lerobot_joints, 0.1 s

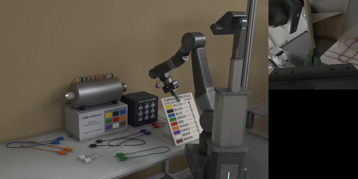R joints -39 30 89 -13 91 93, 411 136 238, -25 -49 -84, 72 49 -50, 3. Torso joints 455. Base. Camera -1393 466 781, 97 -3 -25, -2 -100 1
{"j1.pos": -38.7, "j2.pos": 30.0, "j3.pos": 89.2, "j4.pos": -13.0, "j5.pos": 91.3, "j6.pos": 93.4, "grip.pos": 3, "t1.pos": 455.0, "forward.pos": 0.0, "left.pos": 0.0, "turn_left.pos": 0.0}

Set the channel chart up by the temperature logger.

{"j1.pos": -38.6, "j2.pos": 29.1, "j3.pos": 88.5, "j4.pos": -13.0, "j5.pos": 92.5, "j6.pos": 93.2, "grip.pos": 0, "t1.pos": 455.1, "forward.pos": 0.0, "left.pos": -0.1, "turn_left.pos": 0.0}
